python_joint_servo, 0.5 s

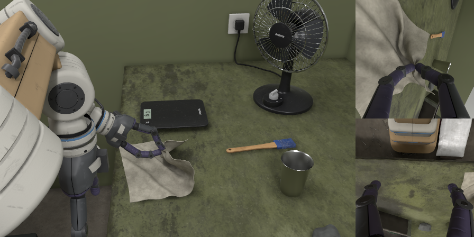R joints 128 -12 -87 92 -84 32 107, 283 21 235, 0 0 -100, 0 100 0, 126, tips 0 -74 146, 0 74 147. L joints 72 88 -122 136 27 -46 -101, 393 409 70, 81 4 -59, 58 14 80, 0, tips 0 9 147, 0 -7 147. Torso joints 354. Camera 393 -383 678, 6 84 -54, 100 -7 -1
right.servo_j([2.227, -0.212, -1.516, 1.610, -1.463, 0.561, 1.869])
right.gripper.move(0.126)
right.move_thumb(0.000, -0.074, 0.146)
right.move_index(0.000, 0.074, 0.147)
left.servo_j([1.251, 1.539, -2.123, 2.366, 0.480, -0.809, -1.758])
left.gripper.move(0.000)
left.move_thumb(0.000, 0.009, 0.147)
left.move_index(0.000, -0.007, 0.147)
torso.move(0.354)

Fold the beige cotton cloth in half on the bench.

right.servo_j([2.231, -0.212, -1.515, 1.608, -1.465, 0.563, 1.867])
left.servo_j([0.827, 1.511, -2.136, 2.471, 1.089, -0.665, -2.205])
left.move_thumb(0.000, 0.001, 0.143)
left.move_index(0.000, 0.003, 0.143)
torso.move(0.353)
